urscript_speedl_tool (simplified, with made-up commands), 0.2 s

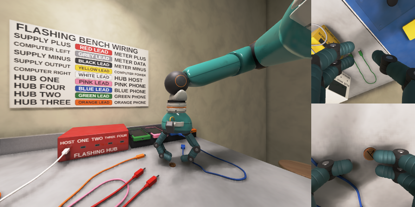R 62 173 315, 0 100 0, -94 0 35, 26, tips 0 -22 129, 12 20 131, -12 23 133. L -475 -46 -231, -20 98 7, -32 0 -95, 24, tips 0 21 146, 12 -20 147, -12 -20 147. Base. Head -45 0. Camera 188, 0 0 100, 100 0 0

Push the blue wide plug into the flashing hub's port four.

right: speedl(in_tool([-0.157, -0.016, -0.032, 0.00, 0.00, -0.29]), a=5)
right: rq_move(204)
right: set_thumb([0.000, 0.000, 0.000])
right: set_index([0.000, 0.000, 0.000])
right: set_middle([0.000, -0.003, -0.008])
left: speedl(in_tool([0.000, 0.000, 0.000, 0.00, 0.00, 0.00]), a=5)
left: rq_move(207)
left: set_thumb([0.000, 0.000, 0.000])
left: set_index([0.000, 0.000, 0.000])
left: set_middle([0.000, 0.000, 0.000])
set_base([0.000, 0.000, 0.00])
set_head([0.00, 0.00])
